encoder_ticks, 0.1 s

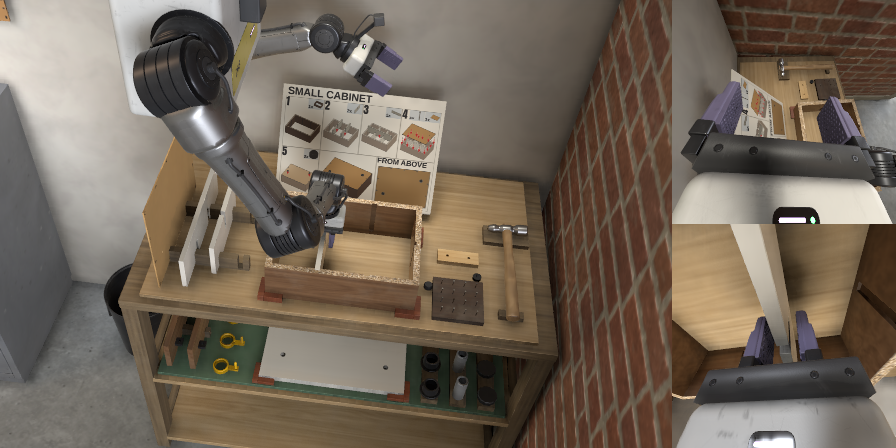R joints 26 -1 -97 65 29 -66 -6, 243 89 100, 0 0 -100, -100 -1 0, 30. L joints -31 14 16 136 32 -44 164, 352 324 434, 89 -13 -44, -18 -98 -6, 94. Torso joints 671. Base. Camera 353 -1102 1416, -5 69 -73, 99 12 5
2347,2032,945,2783,2381,1302,1980,30,1694,2208,2225,3596,2415,1547,3912,94,671,0,0,2048

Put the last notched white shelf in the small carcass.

2353,2043,947,2818,2380,1280,1988,30,1695,2208,2225,3596,2415,1547,3912,94,671,0,0,2048
